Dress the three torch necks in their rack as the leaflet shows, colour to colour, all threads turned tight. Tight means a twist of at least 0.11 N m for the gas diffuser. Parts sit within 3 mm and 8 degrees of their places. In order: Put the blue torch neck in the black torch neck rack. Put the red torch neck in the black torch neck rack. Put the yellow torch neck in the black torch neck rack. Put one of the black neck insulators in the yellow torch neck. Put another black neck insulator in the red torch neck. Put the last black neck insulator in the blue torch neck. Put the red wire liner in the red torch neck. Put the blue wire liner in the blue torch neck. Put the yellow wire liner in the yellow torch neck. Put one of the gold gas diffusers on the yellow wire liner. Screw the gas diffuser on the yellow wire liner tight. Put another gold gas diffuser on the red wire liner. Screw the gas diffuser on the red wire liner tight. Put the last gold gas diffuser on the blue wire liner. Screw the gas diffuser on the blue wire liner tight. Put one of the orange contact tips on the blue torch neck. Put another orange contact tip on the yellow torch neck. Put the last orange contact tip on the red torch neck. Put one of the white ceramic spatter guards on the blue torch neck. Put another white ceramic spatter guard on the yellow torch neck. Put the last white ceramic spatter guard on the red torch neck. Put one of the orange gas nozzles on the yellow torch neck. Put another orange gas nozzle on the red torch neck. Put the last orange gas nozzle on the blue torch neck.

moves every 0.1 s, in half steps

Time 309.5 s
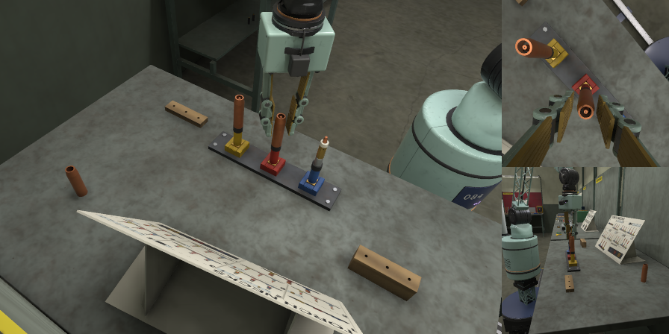C550 R525633395500600500599500513039e604461409

R497402497
R485406495
R448442490
R409484485500496497504
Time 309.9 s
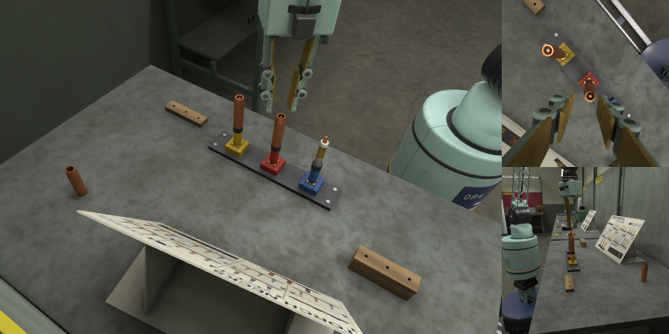C550 R521614394499600500599501513039e613458411

R385518479500494497500
R387526478
R390526475500496503497
R388530474500494503500
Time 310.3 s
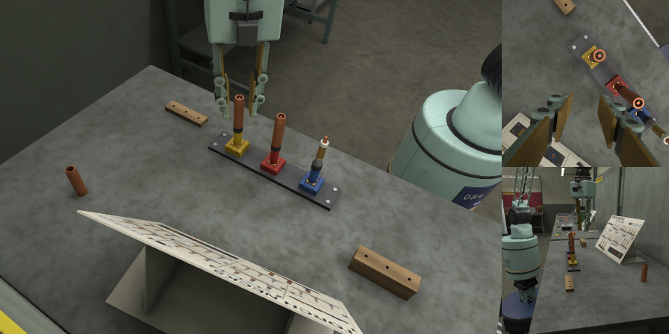C550 R498618390502600500599498517043e593467407

R390530472
R390530472498496504500
R391530474500496506500
R394530477500494506500
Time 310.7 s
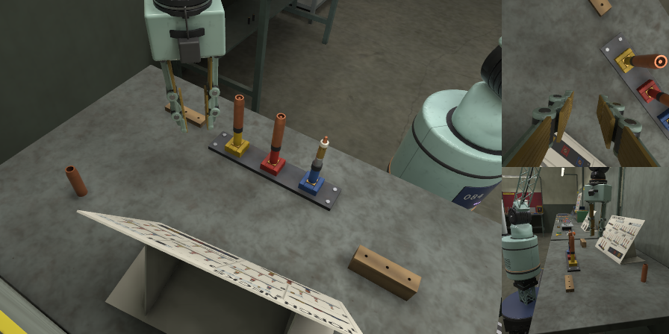C550 R476624385502600501598497520040e574479403

R395530478500494506500
R398530481497494505505
R395530481
R389530478500496506503
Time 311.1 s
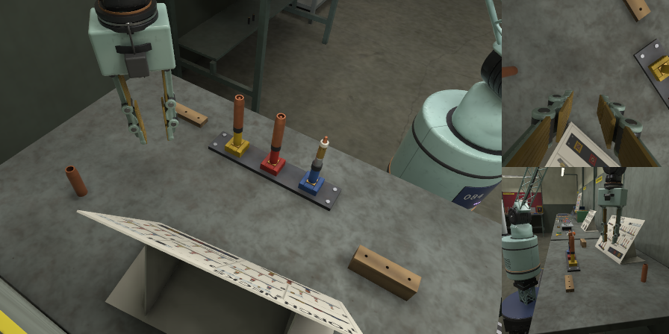C550 R455629381502600500597498523045e558493400

R387528475500494506500
R387528475
R391532479498496504500
R392536481498496504500
